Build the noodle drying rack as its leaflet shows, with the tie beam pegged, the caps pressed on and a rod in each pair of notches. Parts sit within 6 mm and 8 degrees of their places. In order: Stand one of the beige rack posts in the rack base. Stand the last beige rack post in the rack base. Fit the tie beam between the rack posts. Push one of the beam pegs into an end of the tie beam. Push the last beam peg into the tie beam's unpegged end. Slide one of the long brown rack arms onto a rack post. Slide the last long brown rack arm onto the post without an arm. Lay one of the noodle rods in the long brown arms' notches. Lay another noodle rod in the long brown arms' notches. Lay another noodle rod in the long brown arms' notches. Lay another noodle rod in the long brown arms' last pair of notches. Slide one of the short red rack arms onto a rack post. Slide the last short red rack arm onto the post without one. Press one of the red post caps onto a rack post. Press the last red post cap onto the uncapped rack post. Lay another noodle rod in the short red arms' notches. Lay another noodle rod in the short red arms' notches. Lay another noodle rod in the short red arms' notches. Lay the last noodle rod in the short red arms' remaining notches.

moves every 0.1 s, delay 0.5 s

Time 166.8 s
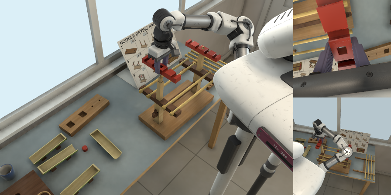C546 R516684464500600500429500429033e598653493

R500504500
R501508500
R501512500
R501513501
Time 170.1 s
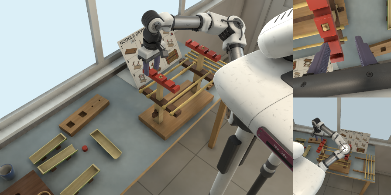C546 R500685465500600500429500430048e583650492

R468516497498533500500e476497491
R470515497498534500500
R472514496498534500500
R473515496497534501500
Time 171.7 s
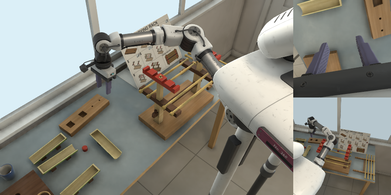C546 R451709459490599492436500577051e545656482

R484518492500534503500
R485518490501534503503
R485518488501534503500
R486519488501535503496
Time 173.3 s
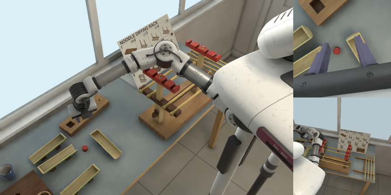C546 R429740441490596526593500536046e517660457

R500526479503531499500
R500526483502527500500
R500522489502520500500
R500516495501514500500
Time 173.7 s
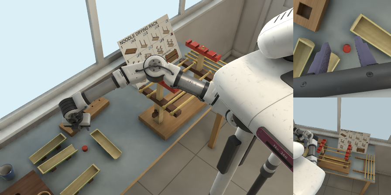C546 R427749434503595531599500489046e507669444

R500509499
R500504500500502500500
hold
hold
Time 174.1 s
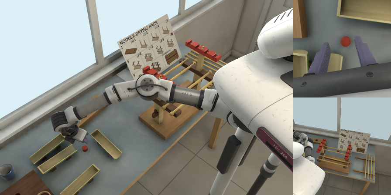C546 R427759427516594530588500453046e502680432

R501508500
R502516500500500500494
R502525501
R501526500
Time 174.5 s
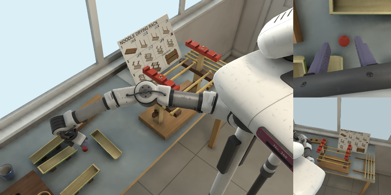C546 R427761427518594529585500447046e501683429

R500523500500500500504
R500516500
R500508500
R500503500
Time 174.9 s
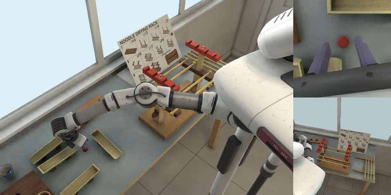C546 R427767427518594529585500447046e501686429

hold
R500500500500499500460
hold
hold
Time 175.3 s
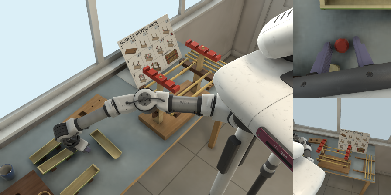C546 R427774427518594529585500447040e501691427

hold
hold
hold
R499491500
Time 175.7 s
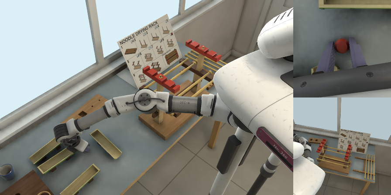C546 R427774427518594530585500448025e501691427

R500481500
R504471503
R510466506
R520457509499501500500e511456533
R529450510
R536445508
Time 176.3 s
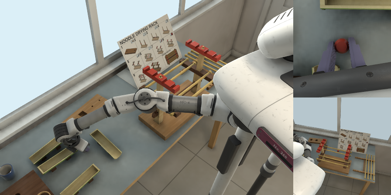C546 R427771427518594530585500448024e501688428

R539445504500500499500
R539445499
R539445497e529463526
R540445497e530474529
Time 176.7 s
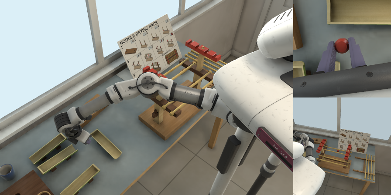C546 R434754430517594529585501447024e506672441

R541446500e531479529
R542447504e533482529
R544449507e536479526
R547452512500498499500e540484529
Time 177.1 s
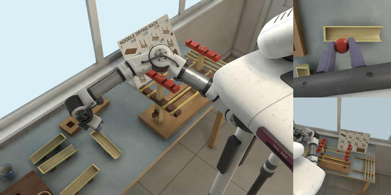C546 R449732430517594529585501448024e517653453

R549455516500495499500e544485528
R548460521500488499500e549486527
R546464524500482499500e551487525
R543470526500477499500e548504530
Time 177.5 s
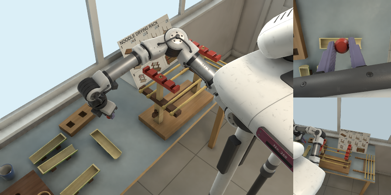C546 R466711431517594529585501448024e531644464

R541475528500476499500e548513531
R538480530499475499500e550515528
R536482532500474499500e557507521
R536483532500475499500e559508518
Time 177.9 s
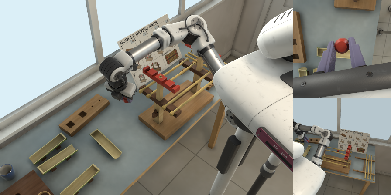C546 R485695439512594532592501461024e550638475

R535485532500477500500e556515516
R531489529500481500500e551515511
R525495525500486499500e547505503
R516499517501492499500e533498498
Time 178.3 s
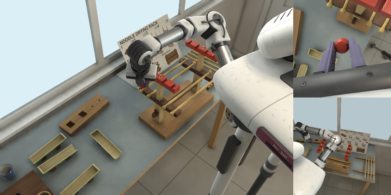C546 R501686451501594534600501495024e570642486

R509503510500496500500
R503510504
R501514501
R500510500
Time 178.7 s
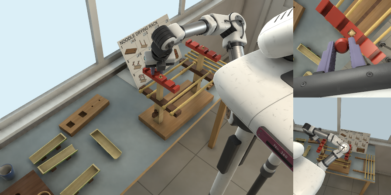C546 R513682462492594533598500522024e592647491

hold
hold
R499505500501500500500
R499510500
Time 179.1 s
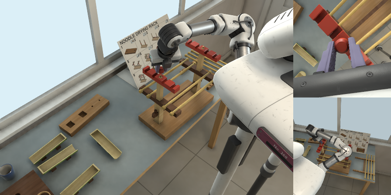C546 R516685465491594533597500525024e597648491

R499512500
R500511501
R500510500
R500508500
hold
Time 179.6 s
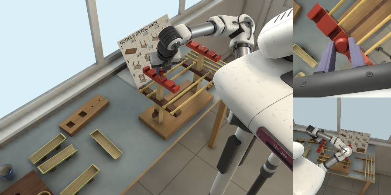C546 R516687465491594533597500525024e597649491

hold
R500505501
hold
hold
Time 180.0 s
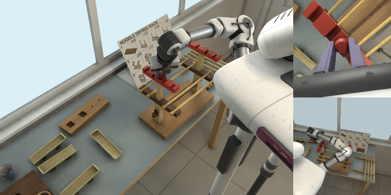C546 R515691465491594534597500525025e597650492

R499503501
R499500501
R499498501
R500496500
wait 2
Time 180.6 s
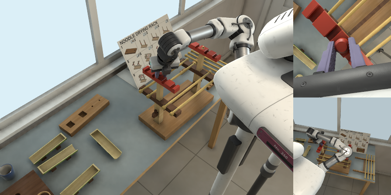C546 R516691465491594534597501525024e597650492

hold
hold
R501499499
R501500499500500499515
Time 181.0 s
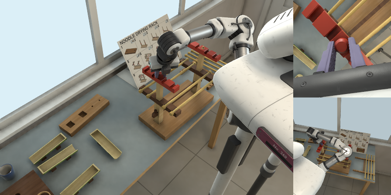C546 R515690465491594534597500525024e597650492

R501500499
hold
hold
hold
hold
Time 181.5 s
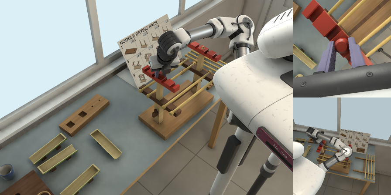C546 R516690465491594534597500525024e597650492

R501491497
R502483494
R501480494
R499483499e497495498
R492487512e496500500
R485491525499499500505e496505503
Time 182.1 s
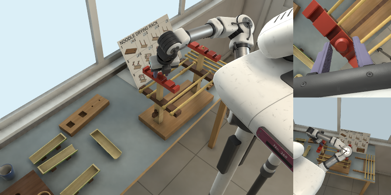C546 R516690465492594534597499525039e597649491

R476497539497494499500e494514507
R469505547494487498503
R465516550491481497500e488524510
R465524549489477495504e486518507
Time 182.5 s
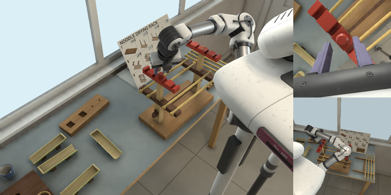C546 R516682464492594534597500525039e596646490

R467533544488473493500e479521507
R469540539487471492500e471525507
R472549536488470490500e467520504
R477553535489469489500e463520502
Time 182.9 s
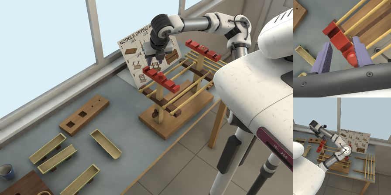C546 R505682479490596527593499536044e592653494

R482556532490469487500e459516498
R486558532491469486505e455518495
R490560534494470486500e455520492
R494559536495472486497e454528490
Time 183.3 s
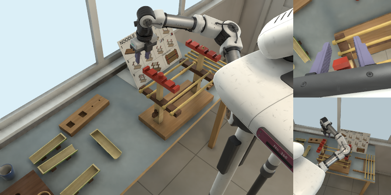C546 R493696496495600506574500567043e581662496

R497555535497475488500
R499548532498479490500
R501537523500485493507
R502525514501491495500
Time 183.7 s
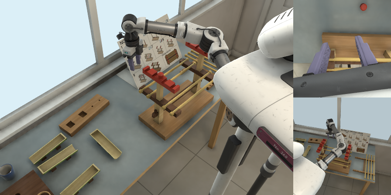C546 R486718510514599494540501592048e563669494

R501513506
R501505503501498499500
hold
hold
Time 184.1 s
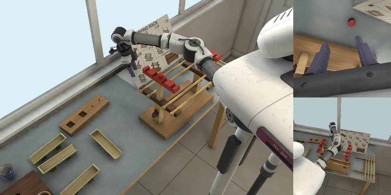C546 R485739523531595496509502600045e549679490

hold
hold
hold
R499500499e500496499
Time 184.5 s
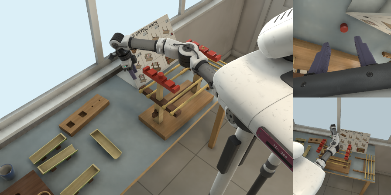C546 R485744525534594499503500600045e547681489

Re496489498
Re495482496
Re496480495
Re494479494
Re493480493
Re492482492
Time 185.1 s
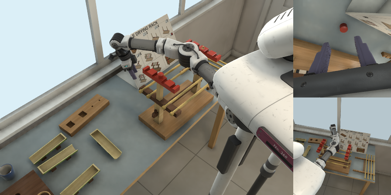C546 R485744525534594499503500600045e547679489

Re492484492
Re491485491
Re493487492
hold
